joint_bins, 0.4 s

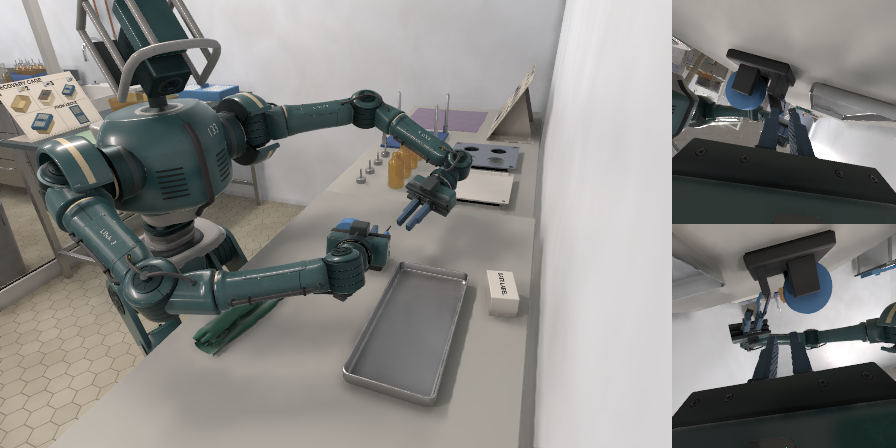R joints 69 6 -68 57 139 -71 -79, 478 143 1002, -42 89 -19, -91 -41 5, 18. L joints 98 56 -121 66 -9 84 80, 489 278 964, -14 -91 -40, 98 -9 -16, 15. Torso joints 358. Base. Camera 933 -485 1440, -57 67 -48, 77 63 -5

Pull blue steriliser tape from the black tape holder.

129 128 128 128 128 128 129 41 128 137 122 144 144 108 172 35 127 128 128 128
